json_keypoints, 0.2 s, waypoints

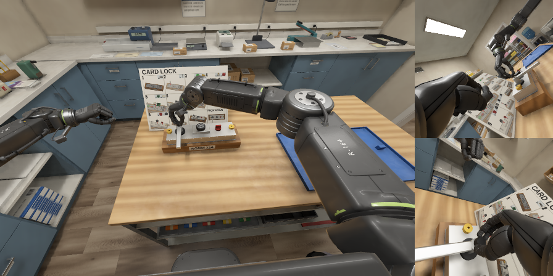R 600 79 138, -2 4 -100, 64 77 2, 15, tips 13 25 104, 20 51 105, 5 54 105, -8 36 47, -18 35 43. L 598 321 170, 29 -62 -73, -24 69 -68, 0, tips 29 -54 85, 17 -35 54, 4 -34 54, -8 -32 49, -19 -32 46. Base. Head -5 48. Camera 133 -5 550, 66 -6 -75, -9 -100 0
{"right": {"points": [602.4, 73.7, 258.2, 588.8, 65.7, 138.0, 611.0, 92.4, 138.7], "thumb": [12.5, 25.3, 104.4], "index": [20.0, 51.3, 105.3], "middle": [4.7, 54.1, 104.8], "ring": [-8.1, 36.1, 47.2], "little": [-18.5, 35.0, 42.7]}, "left": {"points": [562.5, 395.2, 257.9, 595.1, 327.9, 163.6, 600.0, 314.1, 177.2], "thumb": [29.4, -54.5, 85.5], "index": [16.9, -34.7, 53.5], "middle": [4.4, -34.0, 53.7], "ring": [-8.2, -31.8, 49.2], "little": [-18.7, -31.7, 46.0]}, "base": [0.0, 0.0, 0.000], "head": [-0.086, 0.838]}

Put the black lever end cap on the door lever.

{"right": {"points": [602.3, 74.0, 255.3, 593.4, 71.6, 135.3, 606.1, 87.0, 135.7], "thumb": [12.7, 35.1, 101.5], "index": [19.2, 47.6, 104.6], "middle": [4.6, 48.2, 102.9], "ring": [-8.2, 36.3, 47.2], "little": [-18.2, 35.0, 42.6]}, "left": {"points": [562.5, 395.1, 258.0, 595.1, 327.9, 163.5, 600.0, 314.0, 177.1], "thumb": [29.0, -55.2, 85.4], "index": [16.9, -34.7, 53.4], "middle": [4.4, -34.0, 53.6], "ring": [-8.4, -32.0, 49.7], "little": [-18.3, -31.2, 45.9]}, "base": [0.1, 0.1, 0.000]}
